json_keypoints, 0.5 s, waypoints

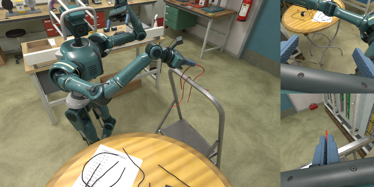R 701 -127 549, 82 42 -39, 46 -89 3, 3. L 262 66 616, 19 -89 -41, -94 -4 -34, 110. Camera 649 -896 974, -19 74 -64, 97 26 1
{"right": {"points": [603.0, -177.0, 596.3, 696.1, -116.7, 549.2, 706.7, -136.9, 549.7]}, "left": {"points": [239.6, 173.2, 665.3, 201.2, 63.6, 593.6, 323.4, 69.2, 637.5]}}

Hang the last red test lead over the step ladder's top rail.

{"right": {"points": [628.7, -186.4, 534.1, 706.9, -123.9, 467.1, 718.0, -140.5, 467.6]}, "left": {"points": [239.5, 173.3, 665.3, 201.1, 63.7, 593.6, 323.3, 69.2, 637.6]}}
